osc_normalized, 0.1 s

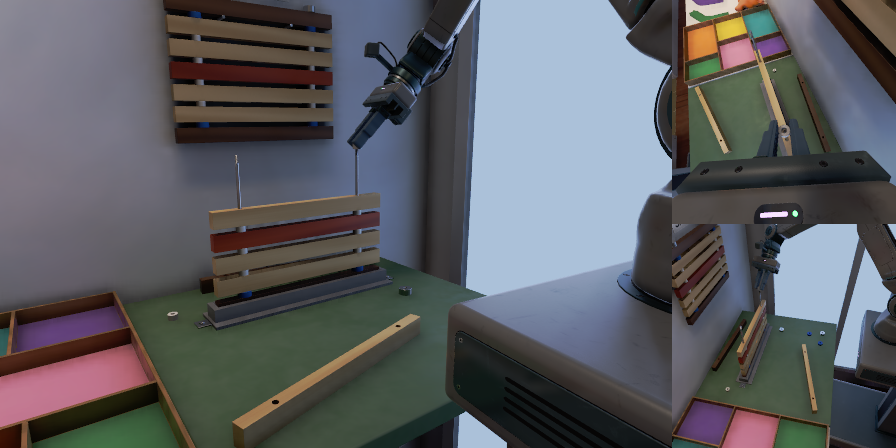R 638 34 290, 10 66 -74, 99 -15 0, 16. Base. Camera -103 461 315, 87 -45 -21, -46 -89 -1

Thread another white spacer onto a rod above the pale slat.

[-0.001, 0.001, -0.012, 0.000, 0.000, 0.000, 0.80, 0.000, 0.000, 0.000]
